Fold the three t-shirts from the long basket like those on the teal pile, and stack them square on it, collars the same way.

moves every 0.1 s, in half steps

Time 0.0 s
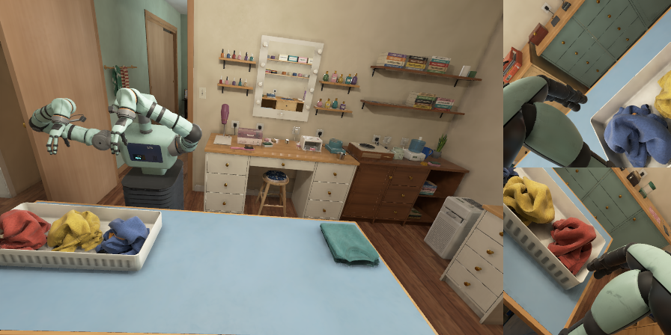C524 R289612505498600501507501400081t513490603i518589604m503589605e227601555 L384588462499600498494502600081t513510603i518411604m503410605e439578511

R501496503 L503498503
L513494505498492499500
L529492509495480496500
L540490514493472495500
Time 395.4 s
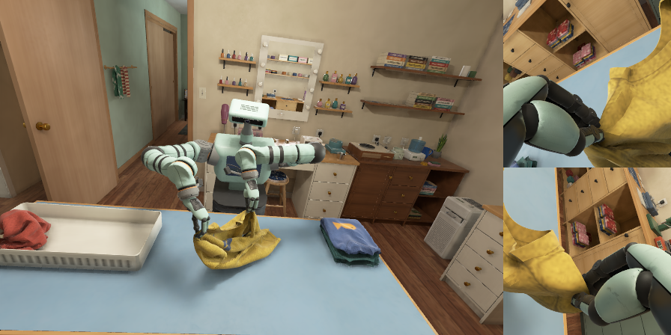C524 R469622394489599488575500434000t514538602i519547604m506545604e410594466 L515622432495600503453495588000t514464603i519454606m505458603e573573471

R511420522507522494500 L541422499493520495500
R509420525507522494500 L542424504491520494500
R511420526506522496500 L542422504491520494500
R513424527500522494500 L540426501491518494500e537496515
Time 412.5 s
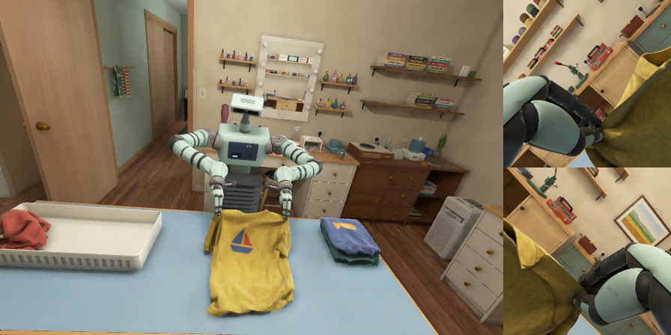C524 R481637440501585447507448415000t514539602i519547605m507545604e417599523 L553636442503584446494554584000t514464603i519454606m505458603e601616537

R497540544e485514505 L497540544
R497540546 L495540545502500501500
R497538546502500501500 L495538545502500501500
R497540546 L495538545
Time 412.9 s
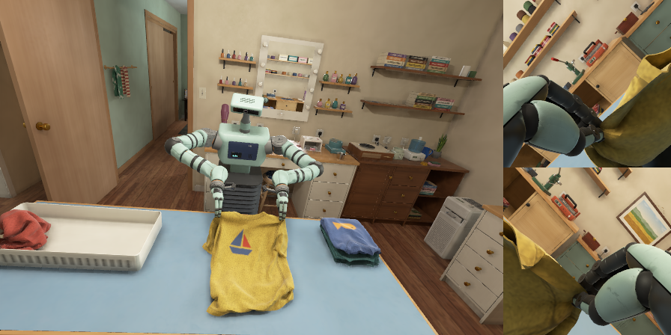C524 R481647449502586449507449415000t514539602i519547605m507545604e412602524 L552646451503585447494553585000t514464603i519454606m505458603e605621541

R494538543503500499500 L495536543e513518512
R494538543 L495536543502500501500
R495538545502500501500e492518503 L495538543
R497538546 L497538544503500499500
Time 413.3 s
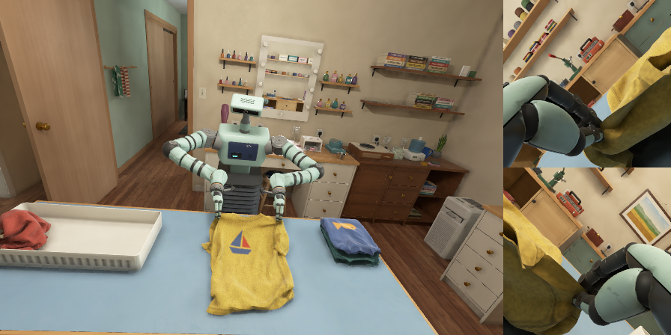C524 R480656459502586450507450414000t514539602i519547605m507545604e409607526 L551655461503585448494553585000t514464603i519454606m505458603e608625544

R497536544 L497536544
R497532540 L497532540
R495526533 L497526533
R496524531 L496522531
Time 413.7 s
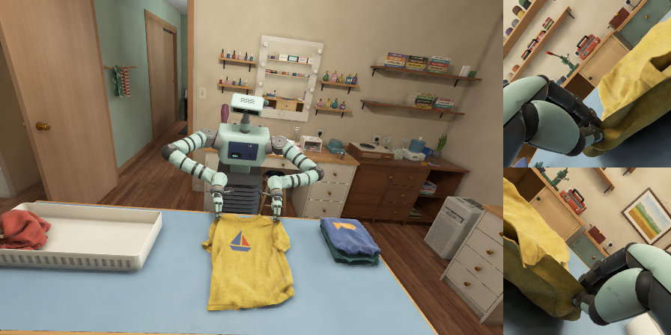C524 R479664467502586450507450414000t514539602i519547605m507545604e407613527 L551663469503585448494552585000t514464603i519454606m505458603e610631548

R498522532e497514501 L497522529
R498522532 L498522532
R497522533 L500522532e505512509
R497522533 L498522532
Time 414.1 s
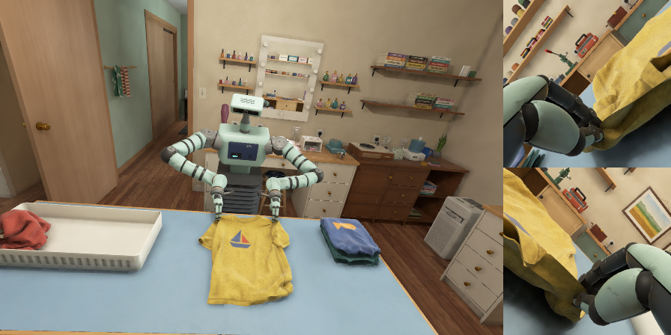C524 R479670474502586450507450414000t514539602i519547605m507545604e406616527 L550668476503586448494552585000t514464603i519454606m505458603e611634551

R497522529 L497520529
R499512519 L499510519
hold
hold
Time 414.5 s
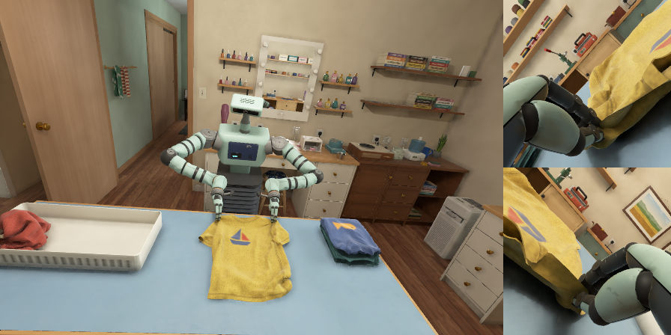C524 R479673478502586450507450414000t514539602i519547605m507545604e405620528 L550671480503586448494552585000t514464603i519454606m505458603e612636552

L499498502
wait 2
R497496501 L500498500
R496498500
L500498500
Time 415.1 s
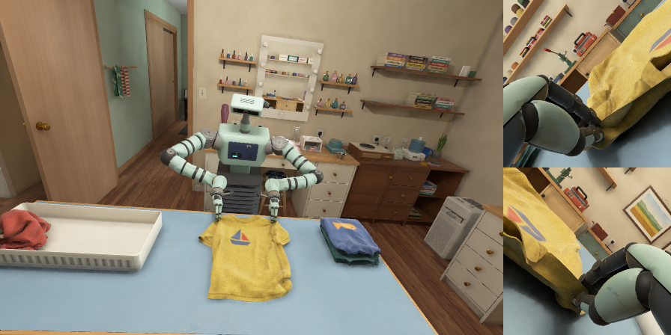C524 R478673478502587450507450414000t514539602i519547605m507545604e405619528 L550672480503586448494552585000t514464603i519454606m505458603e612637552

hold
hold
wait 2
R498498510506500500500 L501500513504500501500
R495500517511500500500t504530480 L502502522508502501500t505465477
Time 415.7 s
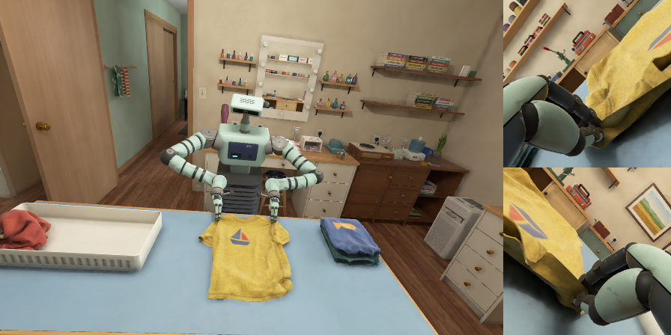C524 R478674479501588453507453412000t514539602i519547605m507545604e405619528 L550672481502587450494550587000t514464603i519454606m505458603e612637553

R497500514t503523487i497481490m498492495 L502498516t503473484i497521489m499506496
Rt500506498i498493497m498498498e503494499 Lt500491496i498507496m499499500
Rt499492502i499501500m498503500 Lt499505501i499498500m499493502
Rt499490503i499502501m498504501 Lt499508501i499497500m499492502
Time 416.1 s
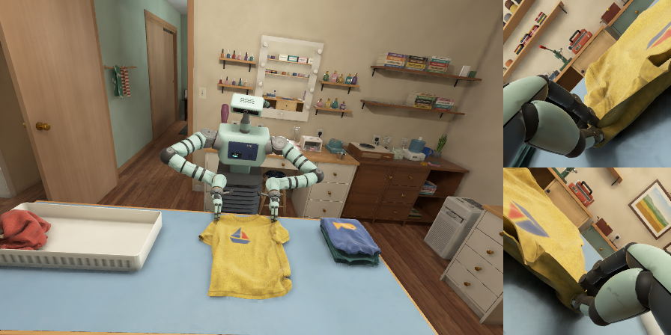C524 R478674480502589454507454411000t514535603i518548605m504547604e405618529 L550672482502587452495549587000t513466604i518452606m504454604e613636553

Rt499490503i499502500m498504501 Lt499508502i500498500m499493502
Rt499493501 Lt499506501m499497501
Rt500499500m500501500 Lt500501500
Rt500499500i500502500m500502500 Lt500501500i500498500m500499500
Rt500498500i500503500m500503500 Lt500503500i500496500m500497500
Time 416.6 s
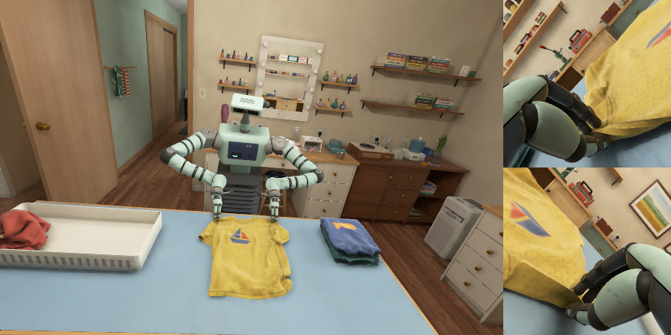C524 R478674480502589454507454411010t513528605i517550605m503550605e404618529 L550672482502587452495548587009t513472605i518450606m503449606e613636553

Rm500503500 Lt500503500
R499496502i500502500
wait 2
Rt500498500i500502500m500502500 Lt500502500i500498500m500498500
Rt500496500i500504500m500504500 Lt500504500i500496500m500496500
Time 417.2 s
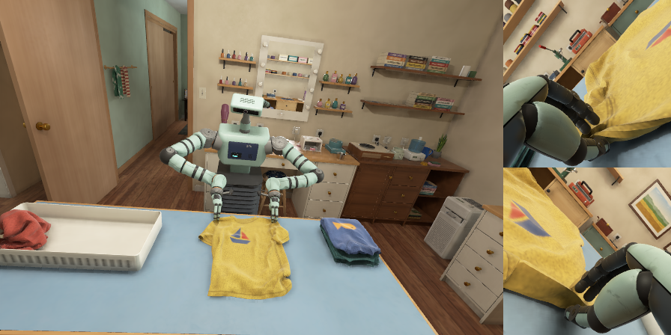C524 R478674480502589454507454411017t512525605i517554605m503554605e404618529 L550672482502587452495548587017t513475605i518446606m503446606e613636553

hold
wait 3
Rt500498500i500502500m500502500 Lt500502500i500499500m500499500
Rt500496500i500504500m500504500 Lt500504500i500496500m500496500
hold
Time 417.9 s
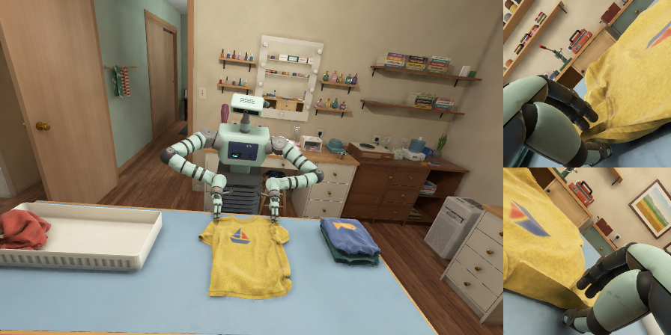C524 R478674480502589454507454411026t512520605i517559605m503559605e404618529 L550672482502587452495549587026t512480605i518441606m503441606e613636553

hold
hold
hold
R500492504 L499492504
R498476516 L500476515
